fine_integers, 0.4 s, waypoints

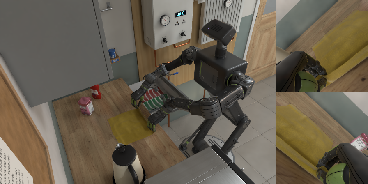R 525 -217 949, 17 2 -99, 98 10 17, 0, tips 17 48 121, 23 57 125, 4 53 123, -13 51 122, -27 53 110. L 528 13 949, 17 -1 -99, -98 10 -17, 0, tips 15 -47 122, 22 -55 125, 3 -53 124, -12 -49 122, -28 -51 109. Base. Camera 938 860 2002, -29 -73 -62, -89 44 -9
52478,-21673,94880,20250,22436,1964,0,1693,4753,12088,2274,5681,12529,404,5347,12342,-1284,5111,12180,-2700,5333,10950,52805,1330,94896,-20301,22379,-1863,0,1466,-4708,12158,2228,-5499,12546,348,-5345,12421,-1239,-4911,12172,-2799,-5097,10940,0,0,0

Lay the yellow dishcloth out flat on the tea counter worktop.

52184,-21690,94443,20275,22470,1870,0,1844,6407,11217,2016,4257,11893,395,4964,12175,-1285,5106,12181,-2707,5327,10951,52404,1295,94574,-20310,22393,-1787,0,1840,-6699,11117,1961,-4040,11924,419,-4754,12126,-1239,-4906,12173,-2786,-5190,10941,15,-53,-1
